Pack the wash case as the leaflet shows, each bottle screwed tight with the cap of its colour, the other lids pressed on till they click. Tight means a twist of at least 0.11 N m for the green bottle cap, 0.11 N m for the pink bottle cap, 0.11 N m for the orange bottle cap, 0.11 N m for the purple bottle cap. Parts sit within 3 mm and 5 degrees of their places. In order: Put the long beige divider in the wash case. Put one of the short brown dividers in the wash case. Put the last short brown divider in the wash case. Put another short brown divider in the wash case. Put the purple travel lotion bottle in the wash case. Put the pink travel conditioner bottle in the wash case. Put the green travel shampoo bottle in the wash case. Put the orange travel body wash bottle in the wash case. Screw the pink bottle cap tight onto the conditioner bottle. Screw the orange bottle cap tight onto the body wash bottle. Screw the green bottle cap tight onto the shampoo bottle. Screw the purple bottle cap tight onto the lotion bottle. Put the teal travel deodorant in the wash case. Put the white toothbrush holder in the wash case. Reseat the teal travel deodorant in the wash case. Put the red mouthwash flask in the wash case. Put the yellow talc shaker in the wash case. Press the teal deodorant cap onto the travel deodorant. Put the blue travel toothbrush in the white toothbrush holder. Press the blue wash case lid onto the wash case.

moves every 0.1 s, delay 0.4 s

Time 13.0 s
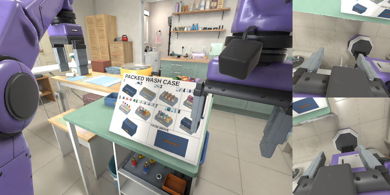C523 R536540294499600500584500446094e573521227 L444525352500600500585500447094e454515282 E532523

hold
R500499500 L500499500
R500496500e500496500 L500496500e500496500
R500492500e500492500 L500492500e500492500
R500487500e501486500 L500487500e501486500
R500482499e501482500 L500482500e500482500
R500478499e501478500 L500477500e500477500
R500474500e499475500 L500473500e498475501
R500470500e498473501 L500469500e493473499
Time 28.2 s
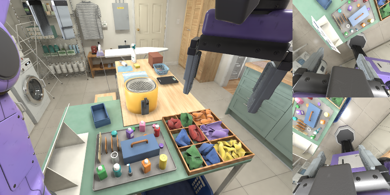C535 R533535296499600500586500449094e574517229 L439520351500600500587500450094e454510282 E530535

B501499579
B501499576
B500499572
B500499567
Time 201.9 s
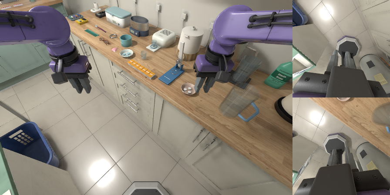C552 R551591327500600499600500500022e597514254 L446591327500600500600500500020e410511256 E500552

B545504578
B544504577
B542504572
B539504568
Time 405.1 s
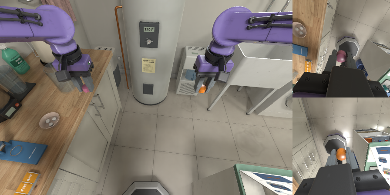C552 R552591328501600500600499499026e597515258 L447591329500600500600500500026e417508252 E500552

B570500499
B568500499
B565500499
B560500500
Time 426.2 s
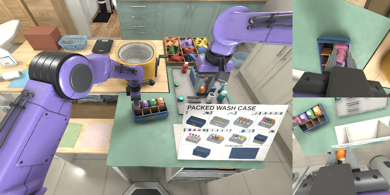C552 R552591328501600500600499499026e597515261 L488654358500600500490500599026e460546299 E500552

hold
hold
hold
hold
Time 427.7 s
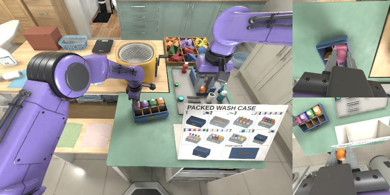C552 R552591328501600500600499499026e597515261 L488655358500600501527499596026e457548300 E500552

L500502499500536500500
L500502499500535500500
L500502499499535500500
L499502499499535500500
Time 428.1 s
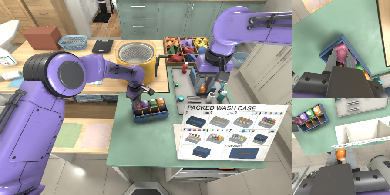C552 R552591328501600500600499499026e597515261 L488655358500600500563500577026e454548301 E500552

L499503499499535500500
L499502499500535500500
L499502499500535500500
L499502499500535500500
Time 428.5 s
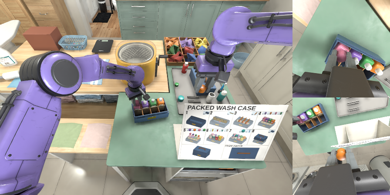C552 R552591328501600500600499499026e597515261 L488655358500600501590500544026e451550302 E500552

L499502500499535501500
L499503500500535501500
L499502500500536500500
L499502499500536500500
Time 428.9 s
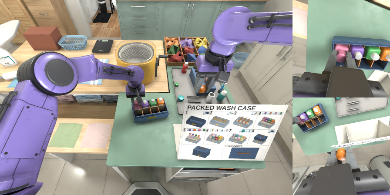C552 R552591328501600500600499499026e597515261 L488655358500600501600500504026e447551303 E500552

L499502500500535500500
L499502500500535501500
L499503500500535500500
L499502500500535500500
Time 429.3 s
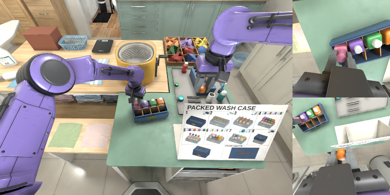C552 R552591328501600500600499499026e597515261 L488655358500600500593500463026e444553304 E500552

L499502500500535500500
L499502500500535501500
L499502500500536500500
L499503500500536500500
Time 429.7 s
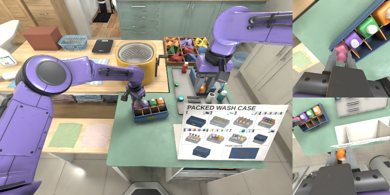C552 R552591328501600500600499499026e597515261 L488655358500600500570500429026e442555305 E500552

L499502500500535500500
L499502500500535500500
L499502500500535500500
L499503500500535500500
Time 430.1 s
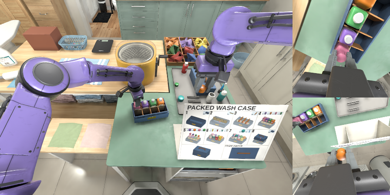C552 R552591328501600500600499499026e597515261 L488655358500600500535500406026e439557305 E500552

L499502500500535500500
L499502500500535500500
L499502500500528500500
L499502500500517500500
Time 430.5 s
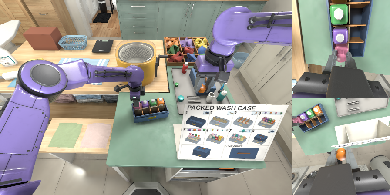C552 R552591328501600500600499499026e597515261 L488655358500600500494500400026e437559306 E500552

hold
hold
hold
L499502500500501500500
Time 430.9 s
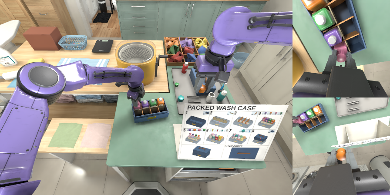C552 R552591328501600500600499499026e597515261 L488655359500600500455500410026e435561306 E500552

L499502500500506500500
L499503500500512500500
L499503500500516500500
L499503500500517500500
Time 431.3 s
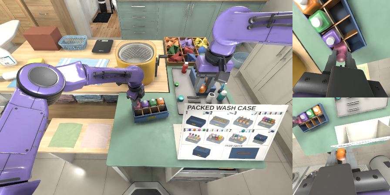C552 R552591328501600500600499499026e597515261 L488655359500600500450500413026e435562306 E500552

L499502500500517500500
L499502500500517500500
L499503500500518500500
L499502500500518500500
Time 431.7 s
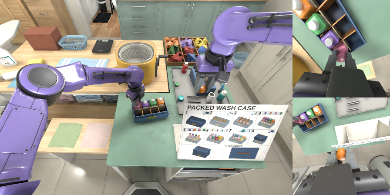C552 R552591328501600500600499499026e597515261 L488655359500600500439500421026e435562306 E500552

L499502500500518500500
L499503500500517500500
L499503500500517500500
L499502500500518500500
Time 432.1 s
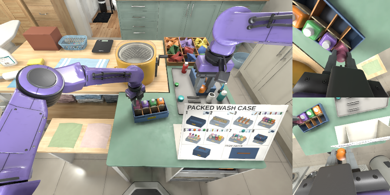C552 R552591328501600500600499499026e597515261 L488655359500600500424500435026e434563306 E500552

L499502500500518500500
L499503500500518500500
L499503500500517500500
L499502500500517500500
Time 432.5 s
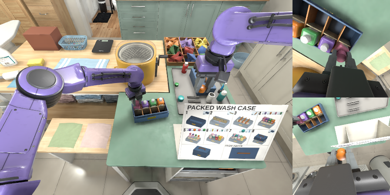C552 R552591328501600500600499499026e597515261 L488655359500600500412500453026e433564306 E500552

L499502500500517500500
L499502500500518500500
L499503500500518500500
L499503500500518500500
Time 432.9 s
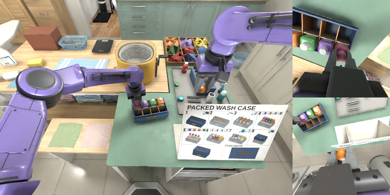C552 R552591328501600500600499499026e597515261 L488655359500600500404500472026e432565306 E500552

L499502500500517500500
L499502500500517500500
L499503500500518500500
L499503500500518500500
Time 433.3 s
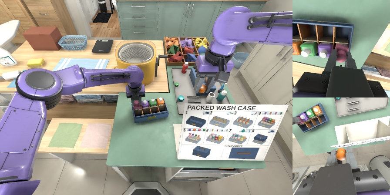C552 R552591328501600500600499499026e597515261 L488655358500600500400500493026e432566306 E500552

L499502500500518500500
L499502500500517500500
L499502500500517500500
L499503500500517500500
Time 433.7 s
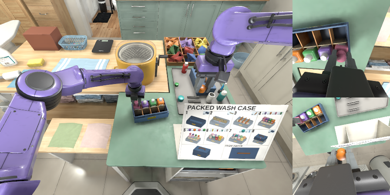C552 R552591328501600500600499499026e597515261 L488655358500600500401500514026e431567306 E500552

L499503500500518500500
L499503500500518500500
L499502500500518500500
L499502500500517500500
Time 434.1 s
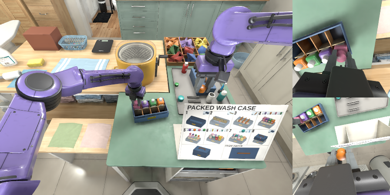C552 R552591328501600500600499499026e597515261 L488655358500600500406500534026e430568306 E500552

L499502500500517500500
L499503500500517500500
L499503500500518500500
L499502500500518500500
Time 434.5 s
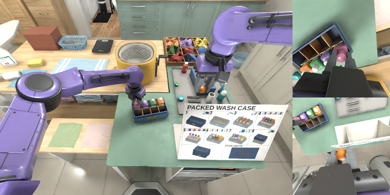C552 R552591328501600500600499499026e597515261 L488655358500600500416500555026e430569306 E500552

L499502500499518500500
L499503500499517500500
L499503500500517500500
L499502500500516500500
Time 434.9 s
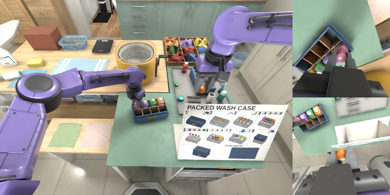C552 R552591328501600500600499499026e597515261 L488655358500600500428500569026e429570306 E500552

L499502500500511500500
hold
hold
hold
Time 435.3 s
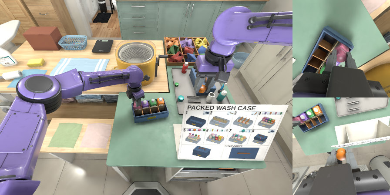C552 R552591328501600500600499499026e597515261 L488656358500600500444500583026e429571306 E500552

L499502500500500500514
L499502500500500500509
hold
hold
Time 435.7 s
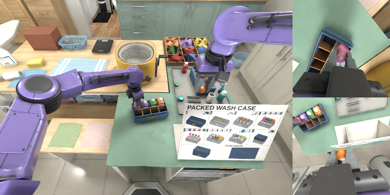C552 R552591328501600500600499499026e597515261 L488655358500600500450500586026e429571306 E500552

hold
hold
L500500500500478500500
L500500500500456500500
L500500500500439500500e507489501
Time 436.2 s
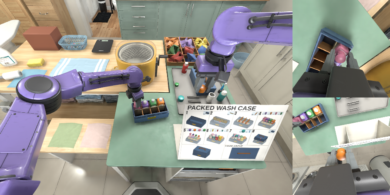C552 R552591328501600499600499499026e597515261 L488656358500600500450500586035e429571306 E500552

L500500500500434500500e506489500
L500500499500432500500e508488500
L500499500500432500500e510486500
L500499500500432500500e510485499
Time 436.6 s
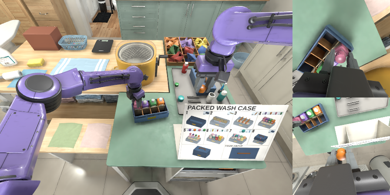C552 R552591328501600500600499499026e598515261 L488656358500600500426500567035e430570306 E500552

L500499500500433500500e511485499
L500500500500433500500e512486499
L500500500499433500500
L500500500499432500500
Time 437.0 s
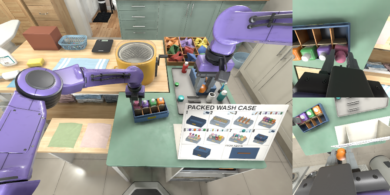C552 R552591328501600499600499499026e597515261 L488656358500600500400500494035e432565306 E500552

L500499500500432500500
L500499499500433500500
L501499499500433500500e515487497
L500499500500433500500e516489497
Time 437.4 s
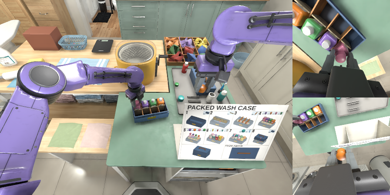C552 R552591328501600500600499499026e597515261 L488656358500600500435500424035e436560306 E500552

L500500500500432500500e517490497
L500500500500433500500e518490496
L500500500500433500500
L500500500500433500500
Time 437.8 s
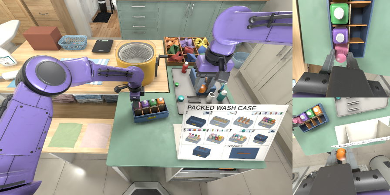C552 R552591328501600500600499499026e597515261 L488656358500600500510500401035e442555305 E500552

L499500500500432500500
L499500500500432500500
L500500500500433500500
L500500500500433500500
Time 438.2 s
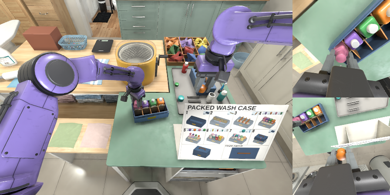C552 R552591328501600499600499499026e597515261 L488656358500600500579500439035e448551303 E500552

L500499500500433500500e515497495
L500499501500433500500e509498497
L500499500500436500500e503500500
L499500500500455500500
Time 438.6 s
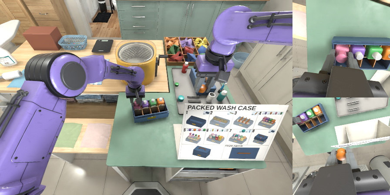C552 R552591328501600500600499499026e597515261 L488656358500600500599500515035e455549301 E500552

L499501500500476500500
hold
hold
hold
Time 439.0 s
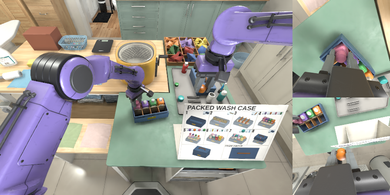C552 R552591328501600500600499499026e597515261 L488656358500600500560500580035e459548300 E500552

L500500499500501500496
hold
L500500500500500500496
hold
L500500500500500500496
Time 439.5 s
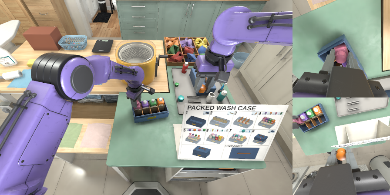C552 R552591328501600500600499499026e597515261 L488656358500600500549500587035e460548300 E500552

hold
L500499500500500500496
L500500500500500500505
hold
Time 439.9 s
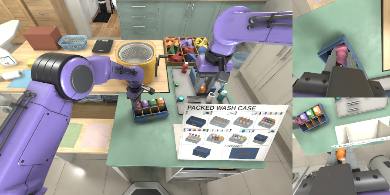C552 R552591328501600500600499499026e597515261 L488656358500600500550500587027e460548300 E500552

hold
L500500500500501500500
L500500500500506500500
L500501500500512500500
L500502500500516500500
L500503499500517500500
L500503499500517500500
L500503499500517500500
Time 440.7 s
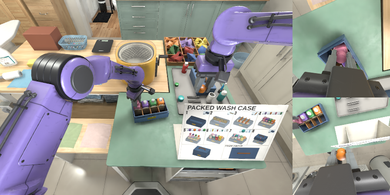C552 R552591328501600500600499499026e597515261 L488656358500600500551500586027e460548300 E500552

L499502500500518500500
L499502500499518500500
L499502500499518500500
L499502499500517500500
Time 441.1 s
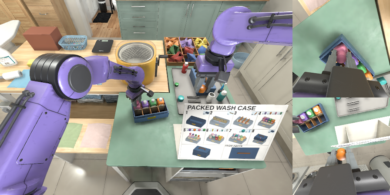C552 R552591328501600500600499499026e597515261 L488656358500600500567500574027e458549300 E500552

L499502499500517500500
L499503499500518500500
L499503499499518500500
L499502499500518500500
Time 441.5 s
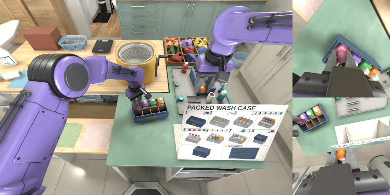C552 R552591328501600500600499499026e597515261 L488656358500600500581500559027e456549301 E500552

L499502499500517500500
L499502499500518500500
L499503499499518500500
L499503499499518500500
